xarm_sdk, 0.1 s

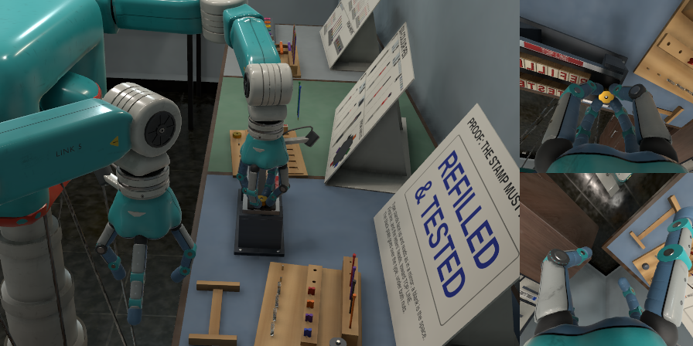R 343 -360 180, 0 0 -100, 100 8 0, 57, tips 0 -35 123, 96 0 109, 0 35 123, -95 0 110. L 464 -34 105, 0 0 -100, 93 -36 0, 17, tips 0 15 123, 15 0 122, 0 -16 123, -16 0 123. Base. Camera 516 -965 678, -5 87 -49, 100 9 5
right.set_servo_cartesian([343.0, -360.1, 180.0, -179.9, -0.2, 94.9])
right.set_gripper_position(383)
right.move_thumb(0.0, -35.1, 123.0)
right.move_index(96.1, 0.0, 108.7)
right.move_middle(0.0, 35.2, 122.9)
right.move_ring(-95.1, 0.0, 109.6)
left.set_servo_cartesian([464.0, -33.9, 105.1, 179.9, 0.1, 69.2])
left.set_gripper_position(116)
left.move_thumb(0.0, 14.7, 123.4)
left.move_index(15.2, 0.0, 122.5)
left.move_middle(0.0, -15.9, 123.4)
left.move_ring(-15.6, 0.0, 122.8)
base.move(0.0, 0.0, 0.0)

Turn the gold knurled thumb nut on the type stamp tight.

right.set_servo_cartesian([342.7, -359.7, 180.2, -179.9, -0.2, 94.9])
right.set_gripper_position(384)
right.move_thumb(0.0, -34.8, 123.0)
right.move_index(96.1, 0.0, 108.9)
right.move_middle(0.0, 34.7, 122.9)
right.move_ring(-97.3, 0.0, 107.4)
left.set_servo_cartesian([463.7, -33.1, 105.3, 179.9, 0.2, 39.2])
left.set_gripper_position(16)
left.move_thumb(0.0, 3.7, 117.4)
left.move_index(2.2, 0.0, 115.5)
left.move_middle(0.0, 0.1, 114.3)
left.move_ring(-1.6, 0.0, 114.8)
base.move(0.1, 0.0, 0.0)
